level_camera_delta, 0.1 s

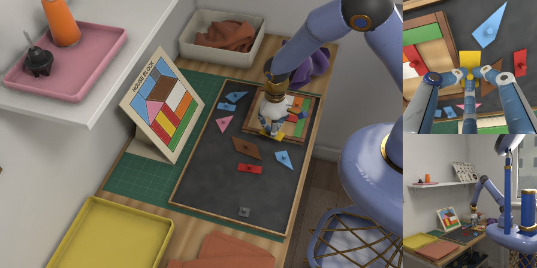R 140 1011 837, 0 100 0, -89 0 -46, 7, tips 0 -12 146, 11 6 146, -9 5 146. Base. Camera 1092, -6 77 64, 100 8 0

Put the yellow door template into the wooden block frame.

R520500528500491499493t500512494i484491490m516491490 B500500500
